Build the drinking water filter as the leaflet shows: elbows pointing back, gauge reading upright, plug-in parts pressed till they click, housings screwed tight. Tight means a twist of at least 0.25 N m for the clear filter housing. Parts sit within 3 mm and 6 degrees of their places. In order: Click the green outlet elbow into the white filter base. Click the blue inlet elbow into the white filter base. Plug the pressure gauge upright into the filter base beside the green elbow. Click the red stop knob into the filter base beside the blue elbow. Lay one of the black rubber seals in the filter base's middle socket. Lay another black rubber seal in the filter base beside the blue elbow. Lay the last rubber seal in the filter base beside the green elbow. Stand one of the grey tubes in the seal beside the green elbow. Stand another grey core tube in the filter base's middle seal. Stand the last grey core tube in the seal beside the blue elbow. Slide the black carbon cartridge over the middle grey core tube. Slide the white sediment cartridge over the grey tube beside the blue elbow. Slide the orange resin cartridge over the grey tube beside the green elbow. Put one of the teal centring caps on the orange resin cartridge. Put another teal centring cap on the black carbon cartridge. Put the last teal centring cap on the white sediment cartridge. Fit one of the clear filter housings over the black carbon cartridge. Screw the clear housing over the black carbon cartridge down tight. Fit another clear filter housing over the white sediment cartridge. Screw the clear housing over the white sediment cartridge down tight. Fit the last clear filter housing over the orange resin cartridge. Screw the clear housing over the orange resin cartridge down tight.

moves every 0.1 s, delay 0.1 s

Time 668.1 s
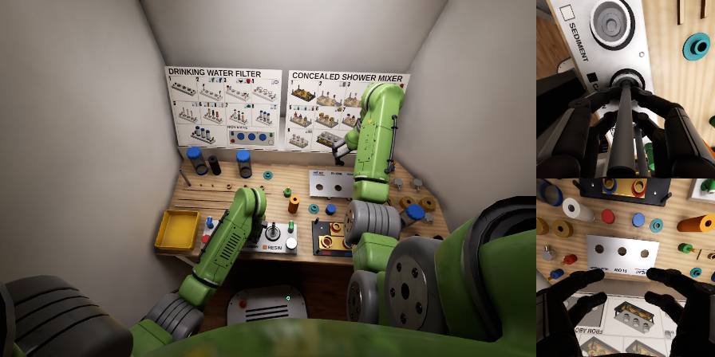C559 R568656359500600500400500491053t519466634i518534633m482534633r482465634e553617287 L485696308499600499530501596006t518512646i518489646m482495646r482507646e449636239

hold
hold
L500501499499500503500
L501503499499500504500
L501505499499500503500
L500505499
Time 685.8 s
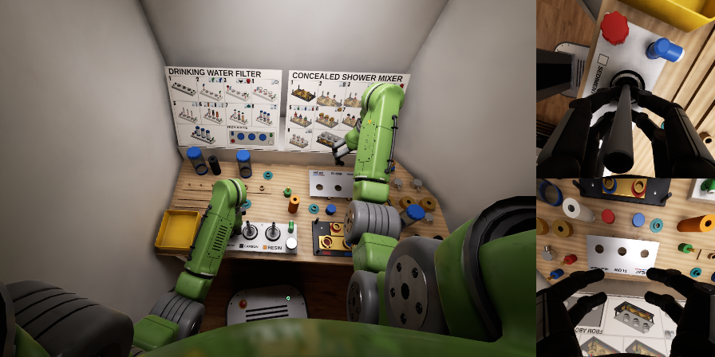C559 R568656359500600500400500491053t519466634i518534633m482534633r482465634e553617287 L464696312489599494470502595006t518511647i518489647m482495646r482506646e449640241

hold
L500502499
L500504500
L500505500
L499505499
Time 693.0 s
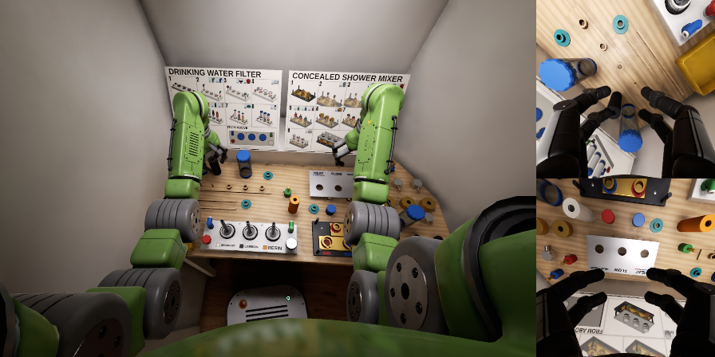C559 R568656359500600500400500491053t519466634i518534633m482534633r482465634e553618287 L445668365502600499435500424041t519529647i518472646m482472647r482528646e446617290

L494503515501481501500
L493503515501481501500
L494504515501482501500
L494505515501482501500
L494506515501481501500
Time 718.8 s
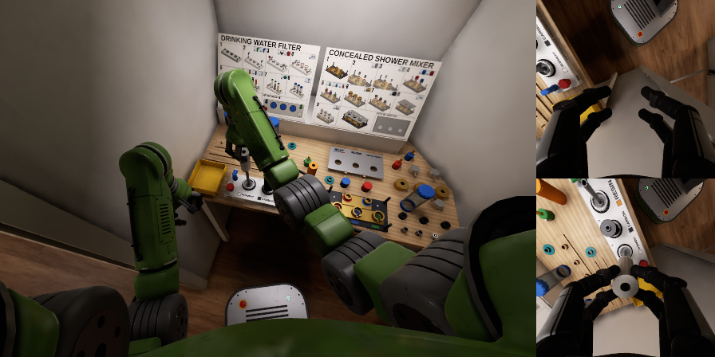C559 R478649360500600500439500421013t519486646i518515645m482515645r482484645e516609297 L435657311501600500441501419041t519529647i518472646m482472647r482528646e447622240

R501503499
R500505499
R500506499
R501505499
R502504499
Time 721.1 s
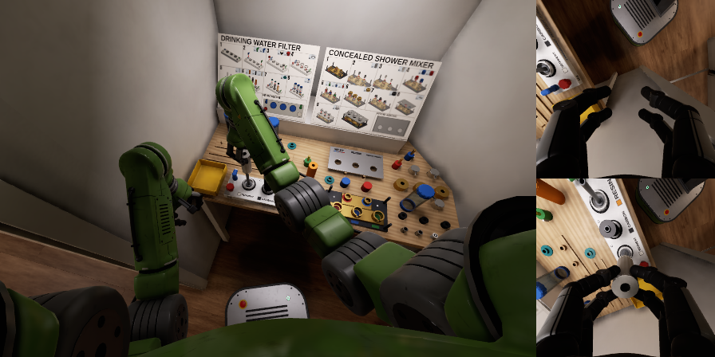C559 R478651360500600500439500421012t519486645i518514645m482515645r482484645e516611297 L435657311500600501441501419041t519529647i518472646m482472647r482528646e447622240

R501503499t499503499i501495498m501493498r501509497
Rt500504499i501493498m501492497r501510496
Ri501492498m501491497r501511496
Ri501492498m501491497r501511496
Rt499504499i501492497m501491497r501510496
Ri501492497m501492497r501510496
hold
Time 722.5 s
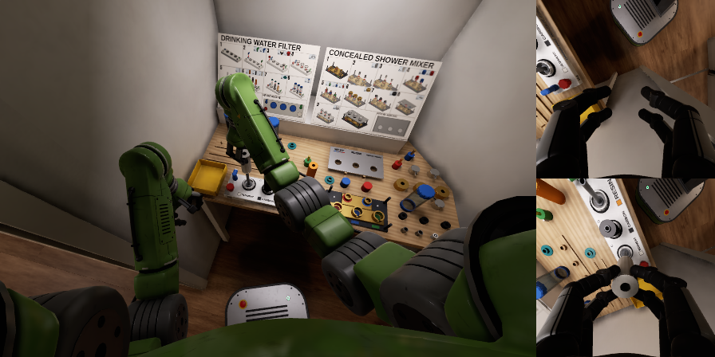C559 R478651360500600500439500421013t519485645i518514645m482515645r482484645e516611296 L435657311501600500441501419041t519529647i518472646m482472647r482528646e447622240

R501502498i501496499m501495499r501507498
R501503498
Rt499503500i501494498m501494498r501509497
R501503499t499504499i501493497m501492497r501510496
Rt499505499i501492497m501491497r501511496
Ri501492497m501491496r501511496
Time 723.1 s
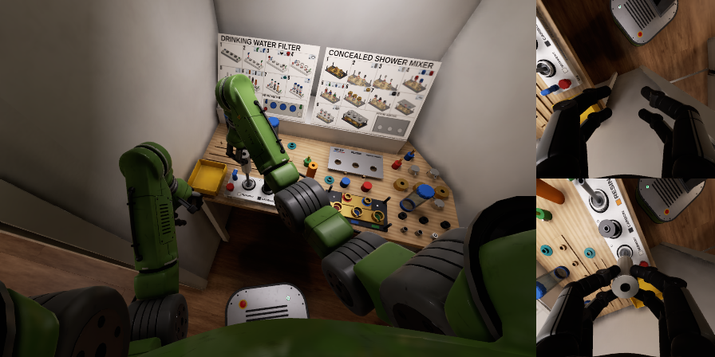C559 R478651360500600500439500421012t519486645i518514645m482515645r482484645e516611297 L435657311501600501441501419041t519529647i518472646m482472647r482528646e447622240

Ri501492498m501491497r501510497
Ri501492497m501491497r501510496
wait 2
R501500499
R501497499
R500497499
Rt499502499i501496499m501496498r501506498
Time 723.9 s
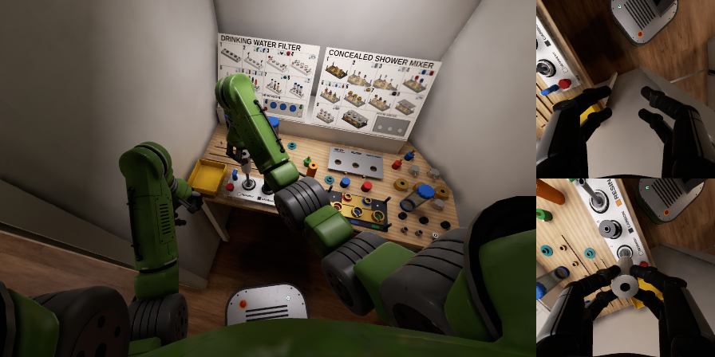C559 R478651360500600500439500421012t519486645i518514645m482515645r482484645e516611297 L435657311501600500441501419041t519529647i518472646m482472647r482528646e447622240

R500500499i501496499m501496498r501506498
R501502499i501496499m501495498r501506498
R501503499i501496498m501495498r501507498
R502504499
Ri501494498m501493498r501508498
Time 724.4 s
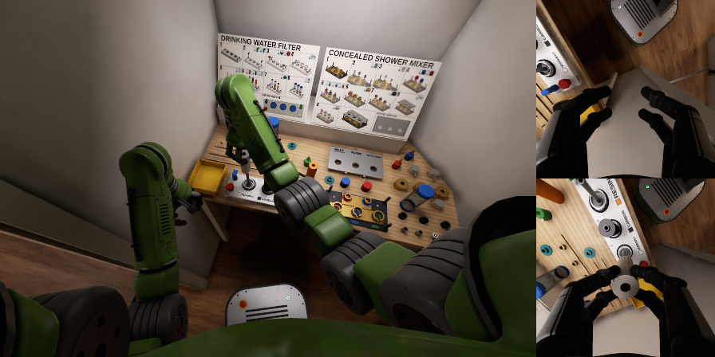C559 R478651360500600500439500421013t519486645i518515645m482516645r482484645e516611297 L435657311501600501441501419041t519529647i518472646m482472647r482528646e447622240

Rt499504499i501493498m501492498r501509497
Rt499504498i501492497m501491497r501510496
Ri501492497m501491497r501510496
Ri501492497m501491497r501510497
Ri501492498m501491497r501510497
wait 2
R501500498
R502498498
R502498499
Rt500503499i501494498m501493498r501508497
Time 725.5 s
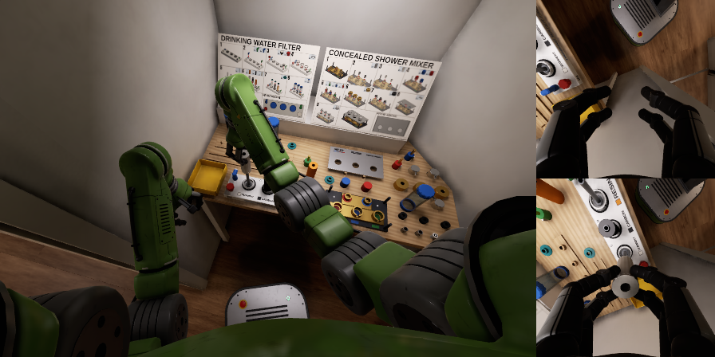C559 R478651360500600500439500421012t519486645i518514645m482515645r482484645e516611297 L435657311501600500441501419041t519529647i518472646m482472647r482528646e447622240

R501499499t500502500i501496499m501495499r501506498
R501501498i501496499m501495499r501506498
R501503498i501496498m501495498r501506498
R501504499t499502499i501495498m501495498r501507498
R501504499t499503499i501494498m501494498r501508498
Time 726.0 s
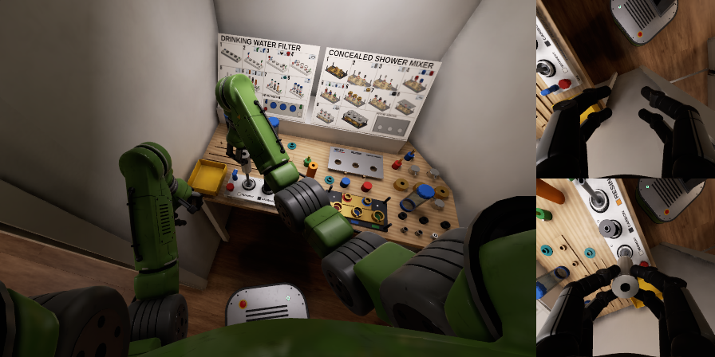C559 R478651360500600500439500421013t519486645i518514645m482515645r482484645e516611297 L435657311500600501441501419041t519529647i518472646m482472647r482528646e447622240

Rt499504499i501493498m501493498r501509497
Rt499505498i501492497m501492497r501511496
Ri501492497m501492497r501510496
Ri501492497m501492497r501510496
Ri501492497m501492497r501510496
Ri501492498m501492498r501510497
Ri501492497m501492497r501510497
hold
R501501499
R500498499i501492498m501492498r501510497
R500497499i501492498m501492498r501510497
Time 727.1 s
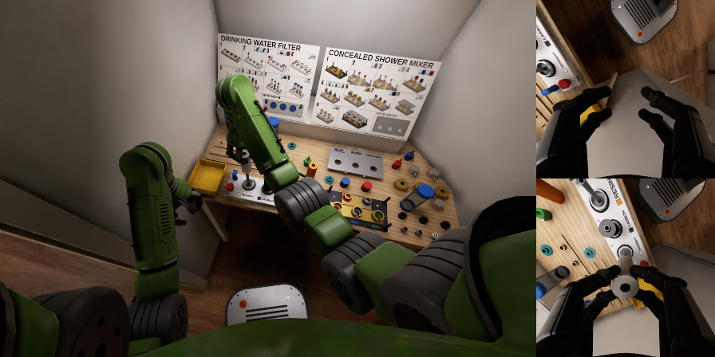C559 R478651360500600500439500421012t519486645i518514645m482515645r482484645e516611297 L435657311500600501441501419041t519529647i518472646m482472647r482528646e447622240

Rt499503499i501494498m501494498r501508497
R501500498t499501499i501495498m501495498r501506498
R502503498i501495498m501495498r501506498
R502503498i501496498m501495498r501506498
R501503499i501496499m501496499r501507498
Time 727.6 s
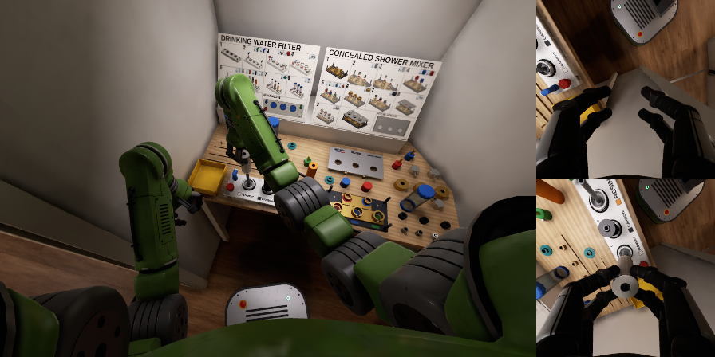C559 R478652360500600500439500421013t519485645i518514645m482515645r482484645e516611297 L435657311501600501441501419041t519529647i518472646m482472647r482528646e447622240

Ri501496499m501496499r501507498
Ri501496499m501496499r501507498
Rt499502500i501496498m501495498r501507498
R501499498i501495498m501495498r501507498
Ri501496498m501495498r501507497
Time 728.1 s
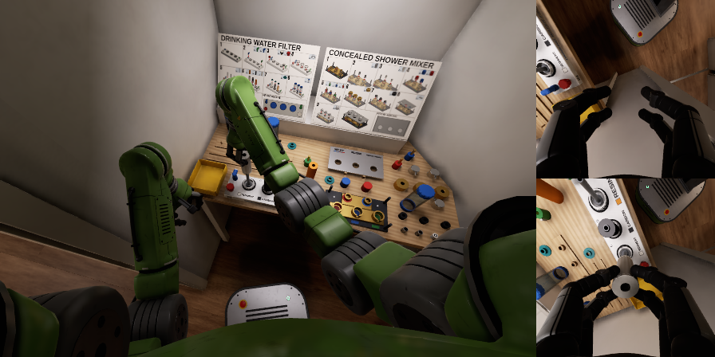C559 R478653360500600500439500421013t519485645i518514645m482515646r482484646e516612296 L435657311501600500441501419041t519529647i518472646m482472647r482528646e447622240

Ri501496498m501495498r501507497
Ri501496499m501495499r501507498
Ri501495499m501495498r501506498
Ri501495499m501495498r501506498
Ri501495498m501495498r501507498
R502499499i501496498m501495498r501507498
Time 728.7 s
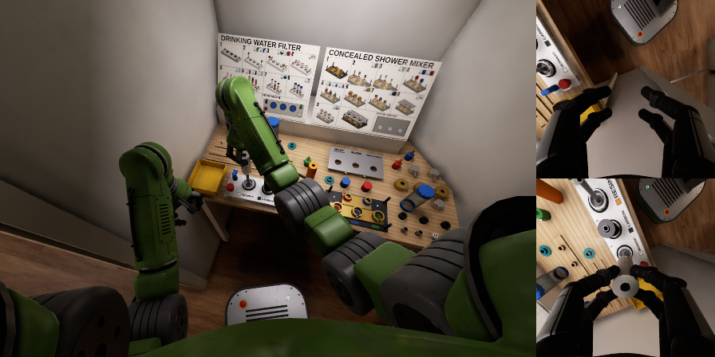C559 R478653360500600500439500421013t518485645i518514646m482515645r482484645e516612296 L435657311501600500441501419041t519529647i518472646m482472647r482528646e447622240

R503499499i501496498m501495498r501507498
Ri501496499m501495499r501507498
Ri501496499m501495499r501507498
Ri501496499m501495499r501507498
Ri501495498m501495498r501506498
R501504499i501495498m501495498r501506498
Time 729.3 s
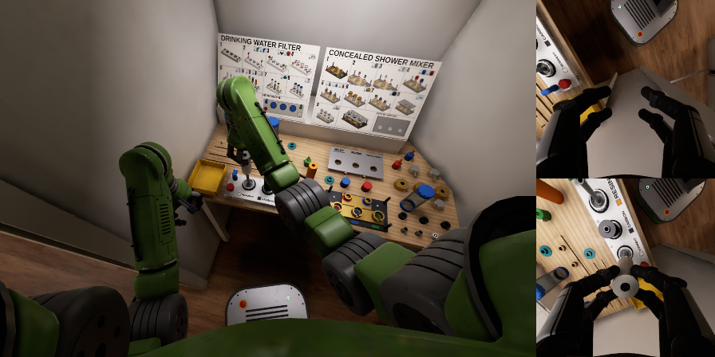C559 R478653360500600500439500421014t518485645i518515646m482515646r482484646e517612296 L435657311501600501441501419041t519529647i518472646m482472647r482528646e447622240

R500511499499500499500i501495498m501495498r501507498
R500520499499500498500i501496499m501495499r501507498
R501529500i501496499m501495499r501507498
R501534500t500504498i501494498m501494498r501508497
R502536499500500500500i501492497m501492497r501509497
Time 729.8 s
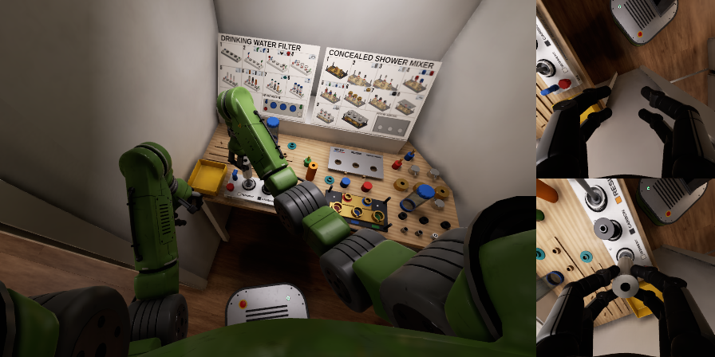C559 R478665360502600498439500421014t519485645i518515646m482515646r482484646e517617296 L435657311501600501441501419041t519529647i518472646m482472647r482528646e447622240

R502533499t499505498i501491497m501491497r501510496
R502527498t499505498i501491496m501491497r501510496
R501519498i501491497m501492497r501510496
R501513498i501492496m501492497r501510496
R502508498i501492497m501492497r501510496
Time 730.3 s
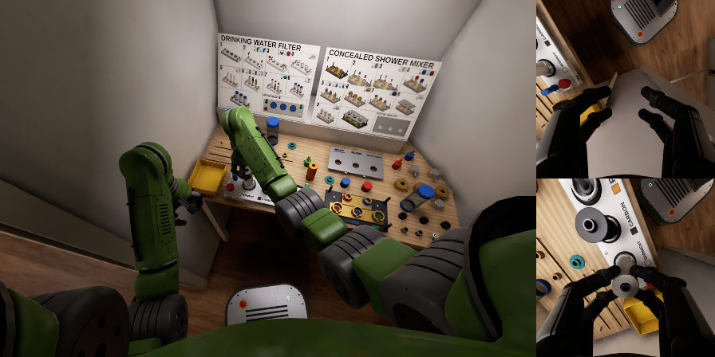C559 R478678360502600498439500421013t519486645i518514645m482515645r482485645e517621295 L435657311501600501441501419041t519529647i518472646m482472647r482528646e447622240

hold
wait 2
R501501499
Ri501492497m501492497r501510497
R501502499
hold
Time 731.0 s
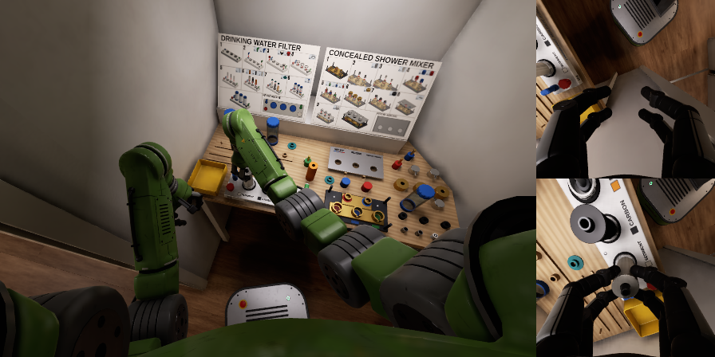C559 R478679360502600499439500421012t519486645i518514645m482515645r482485645e517621295 L435657311501600501441501419041t519529647i518472646m482472647r482528646e447622240

hold
R501503499
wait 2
Rt499503499i501494498m501494498r501507498
Rt500501499i500498499m500498499r500503499
Rt500499500i500501500m500501500r500499500
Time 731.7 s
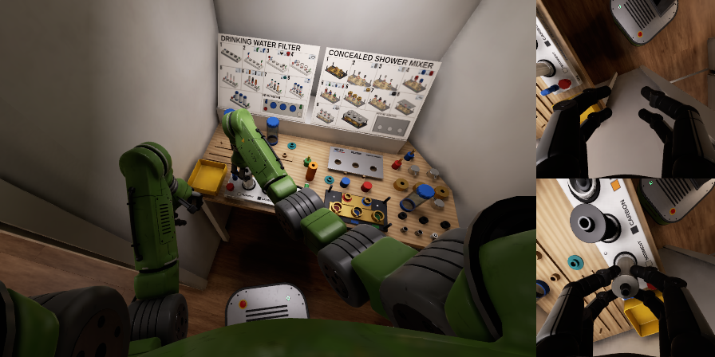C559 R478679361502600499439500421014t519485645i518515645m482516645r482484645e517621296 L435657311501600501441501419041t519529647i518472646m482472647r482528646e447622241

Rt500499500i500501500m500501500r500499500
Rt500498500i500502500m500502500r500498500
Rt500497500i500503500m500502500r500498500
Rt500493501i500507501m500506501r500494501
Rt499488501i500512501m500511501r500489501
Rt499490501i500511501m500512501
Ri500506501m500506501r500495501
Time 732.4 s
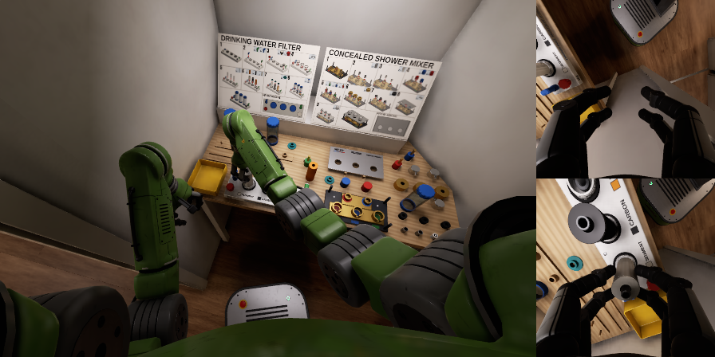C559 R478680360502600498439500421034t519475646i518524646m482524646r482475646e517621295 L435657311501600500441501419041t519529647i518472646m482472647r482528646e447622240

R501497499t500499501
R501491499
R502483499
R505473499500501500500
R510467500500502500500
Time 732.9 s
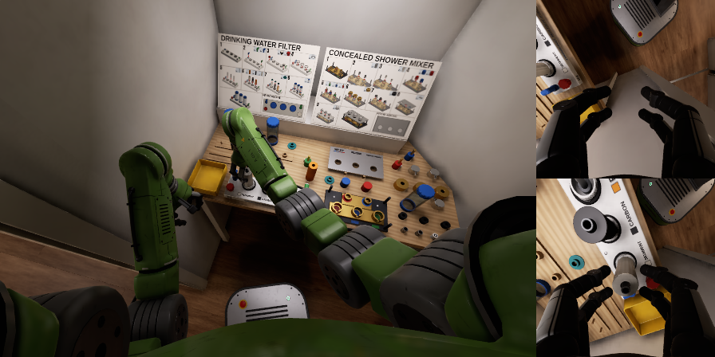C559 R478675360502600499439500421040t518472647i518528647m482528647r482472647e517620295 L435657311501600500441501419041t519529647i518472646m482472647r482528646e447622240

R526471503500506500500
R543480507500509500500
R552490509500511500500
R555496509500513500500
R557501510500513500500
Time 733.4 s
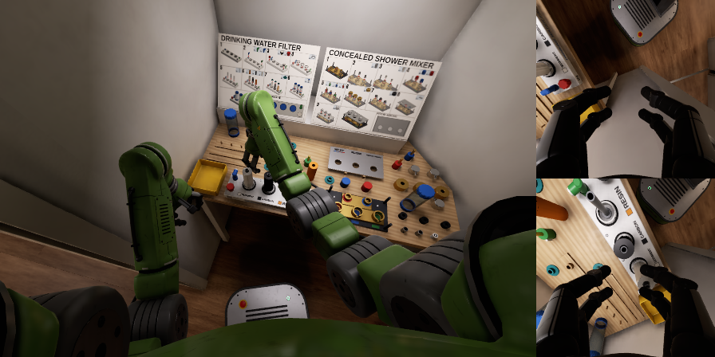C559 R496664364501600499428500431040t518472647i518528647m482528647r482472647e527620295 L435657311501600501441501419041t519529647i518472646m482472647r482528646e447622240

R557503512500513500500
R557504512500513500500
R556505511500512499500
R555508510500512499500
R554512510500512499500
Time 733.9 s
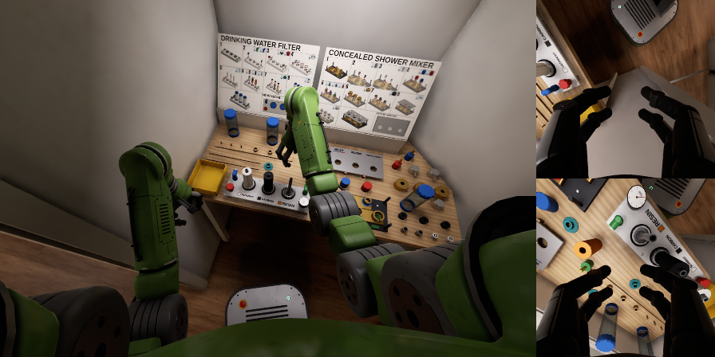C559 R526667370500600499414499449040t518472647i518528647m482528647r482472647e539622296 L435657311501600501441501419041t519529647i518472646m482472647r482528646e447622240

R546519508501510500500
R535525506501508500500
R519524503501505499500
R506518501
R500509500
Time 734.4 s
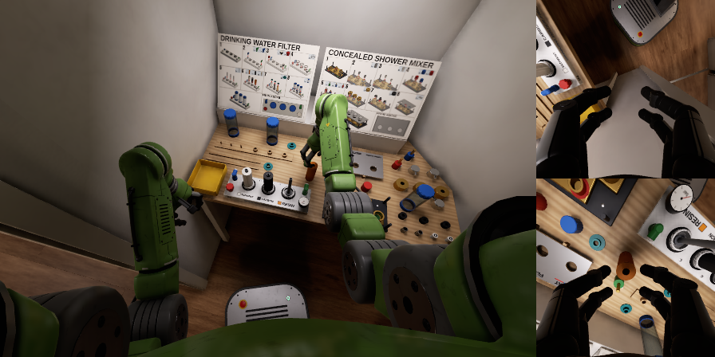C559 R544678374500600499407499462040t518472647i518528647m482528647r482472647e545625297 L435657311500600501441501419041t519529647i518472646m482472647r482528646e447622240

R499502499
hold
hold
hold
hold
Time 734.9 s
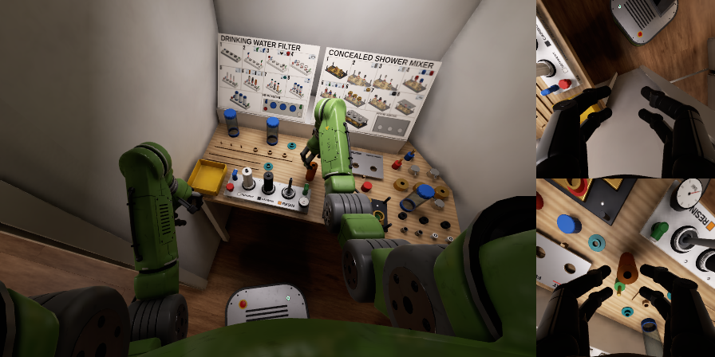C559 R544679374500600500407500462040t518472647i518528647m482528647r482472647e545625297 L435657311500600501441501419041t519529647i518472646m482472647r482528646e447622240

hold
R499499499
hold
R499499499
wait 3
R499508497
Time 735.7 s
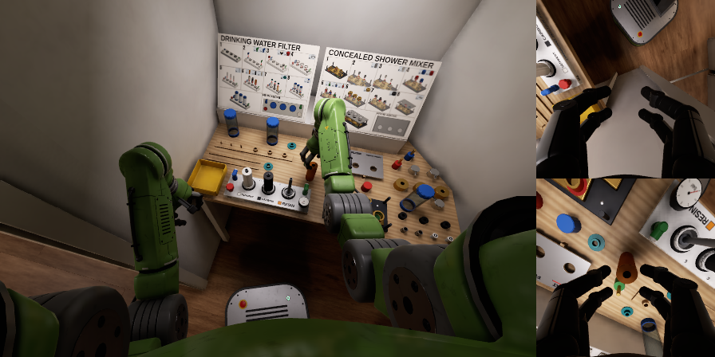C559 R544679374500600500407500462040t518472647i518528647m482528647r482472647e545625297 L435657311500600501441501419041t519529647i518472646m482472647r482528646e447622240

R499516496500500501500
R499519496
R499516499
R500510499
R500503499
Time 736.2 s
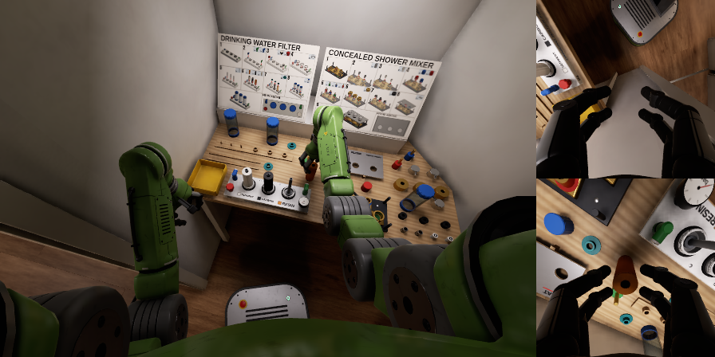C559 R543687373499600499407499462040t518472647i518528647m482528647r482472647e545627296 L435657311500600501441501419041t519529647i518472646m482472647r482528646e447622240

hold
hold
hold
Rt500506500i500494500m500495500r500507500
Rt500512500i500489500m500489500r500512500
Rt500513500i500488500m500488500r500513500
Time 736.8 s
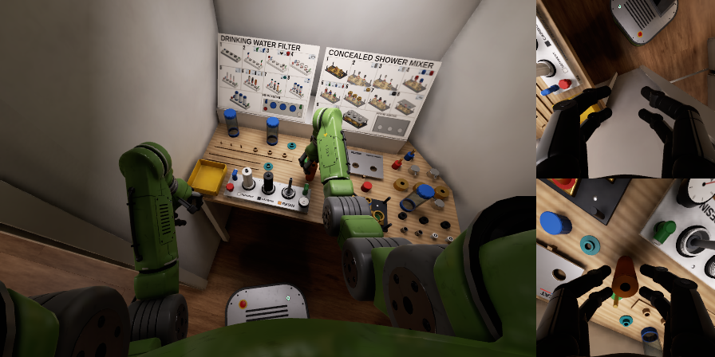C559 R543687373499600500407499462034t518476647i518525647m482526647r482475647e545627296 L435657311500600501441501419041t519529647i518472646m482472647r482528646e447622240

Rt500512500i500488500m500488500r500512500
Rt500506500i500494500m500495500r500507500
Rt500502499i500497499m500497499r500504498
Rt500505497i500492496m500492496r500508496
Rt500509495i500487494m500486494r500513494
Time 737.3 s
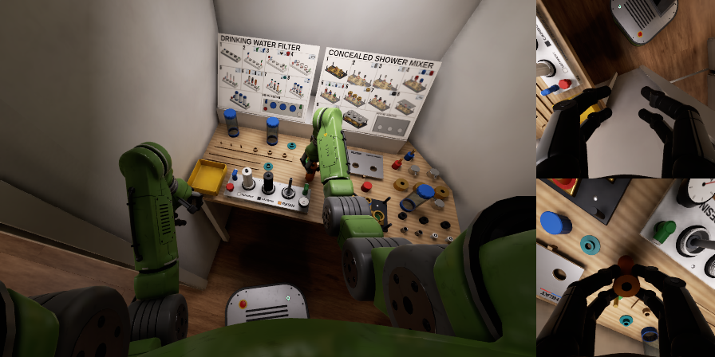C559 R543687373499600500407499462015t518486647i518517647m482518647r482485648e545627296 L435657311500600501441501419041t519529647i518472646m482472647r482528646e447622240

Rt500510495i500486494m500485494r500514494
Rr500514494
R500495499m500487495
R500488499t499509497
R500478499
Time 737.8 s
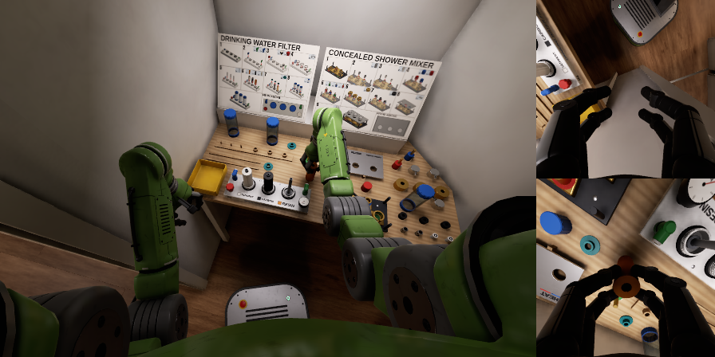C559 R543686373499600500407499462012t519487646i518515646m482516646r482486646e545627296 L435657311500600500441501419041t519529647i518472646m482472647r482528646e447622240

R499467499
R496458496500499500500
R489454490500497500500
R483455483499495500500
R478458478499493500500
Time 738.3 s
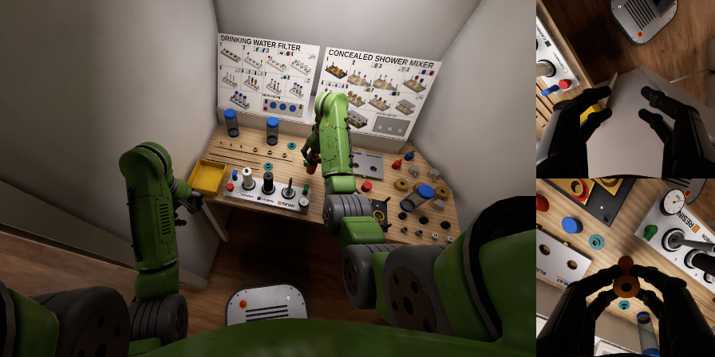C559 R540667371499600501409500460012t519487646i518515646m482516646r482486646e543623294 L435657311500600500441501419041t519529647i518472646m482472647r482528646e447622240

R474460474499492500500
R471461473499491500500
R470464473499491500500
R471468472499491500500
R475479474498492500500
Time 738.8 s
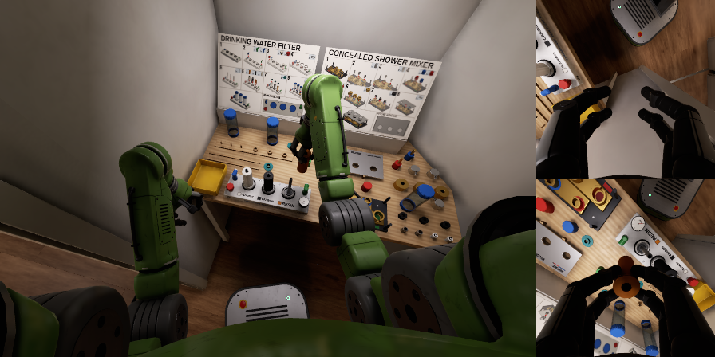C559 R527647358499600501415500447012t519487646i518515646m482516646r482486646e539612285 L435657311500600500441501419041t519529647i518472646m482472647r482528646e447622240

R480494479498493500500
R486507486
R493514493499498501500
R498513497
hold
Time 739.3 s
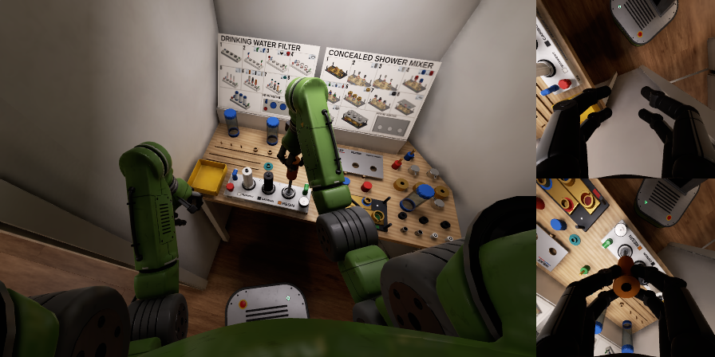C559 R519648350499600499420499440012t519487646i518515646m482516646r482486646e537613281 L435657311500600500441501419041t519529647i518472646m482472647r482528646e447622241

hold
hold
hold
hold
hold
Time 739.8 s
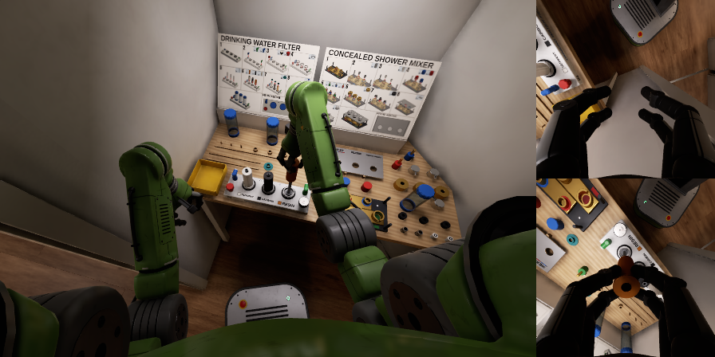C559 R519648350499600499420499440012t519487646i518515646m482516646r482486646e537613281 L435657311500600501441501419041t519529647i518472646m482472647r482528646e447622240

R502502501
R503504501
R503506501
R501506500e500503500
R500505499e500501499
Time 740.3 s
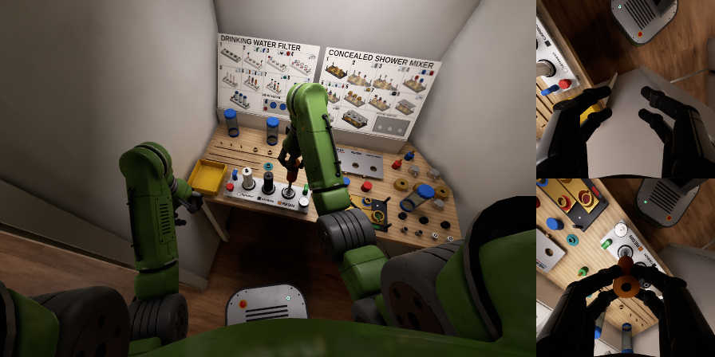C559 R520651351499600499420499440012t519487646i518515646m482516646r482486646e538615281 L435657311500600500441501419041t519529647i518472646m482472647r482528646e447622240

R500503499e500500499
R500502498e500500500
Re500501500
Ri501488495m501487495r501512495
hold
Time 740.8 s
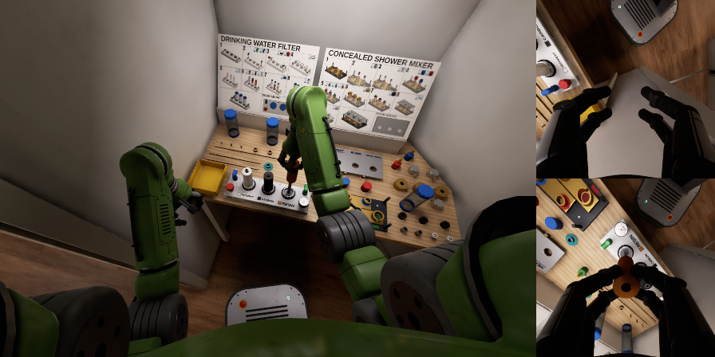C559 R520652351499600499420499440012t519487646i518515646m482516646r482486646e538615281 L435658311500600501441501419041t519529647i518472646m482472647r482528646e447622241

hold
R500499499
R500496498e500494499 Le500501500
R500496499
R500497499
R499500498
